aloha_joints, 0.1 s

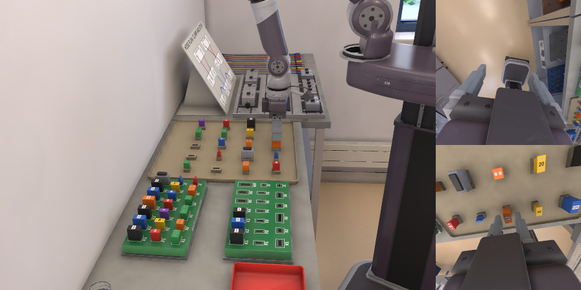R joints 64 40 32 123 1 -15 -4, 160 -395 58, 0 0 -100, -87 -49 0, 30. L joints 1 42 13 83 0 42 -1, 523 195 194, 0 0 -100, 0 -100 0, 94. Torso joints 832. Base. Camera 1205 176 644, -70 -54 -46, -59 81 -4
[0.014, 0.730, 0.229, 1.453, -0.001, 0.730, -0.014, 1.00, 1.120, 0.701, 0.558, 2.143, 0.009, -0.261, -0.069, 0.32, 0.832, 0.000, 0.000, 0.000]

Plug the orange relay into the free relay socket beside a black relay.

[0.015, 0.730, 0.229, 1.453, -0.001, 0.731, -0.014, 1.00, 1.116, 0.756, 0.577, 2.099, 0.009, -0.292, -0.065, 0.32, 0.832, 0.000, 0.000, 0.000]
